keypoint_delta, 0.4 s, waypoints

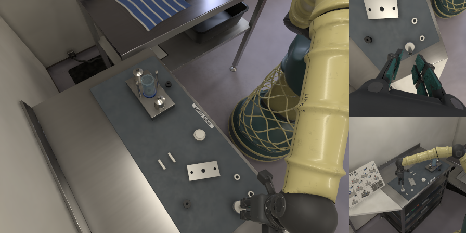R 219 599 4, 0 100 1, 98 1 -18, 34. Camera 755, 1 90 43, 100 -2 0

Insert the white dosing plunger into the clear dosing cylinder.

R502550499501500498501500498
